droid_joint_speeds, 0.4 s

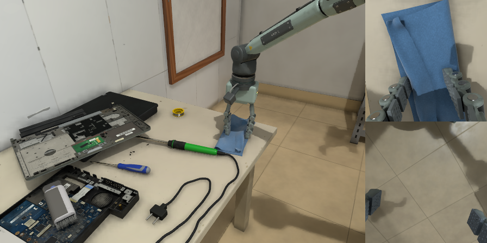R joints 99 5 -85 75 -82 97 -108, 548 90 189, 0 0 -100, 0 100 0, 116. L joints -48 123 0 67 137 -56 -55, 499 643 21, 2 2 -100, 54 84 3, 50. Torso joints 19. Camera -154 906 465, 85 -12 -50, -17 -98 -5

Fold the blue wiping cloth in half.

[0.00, 0.00, 0.00, 0.00, 0.00, 0.00, 0.00, 0.00, -0.07, 0.00, 0.05, -0.07, 0.02, -0.02, -0.04, 0.52, 0.000]
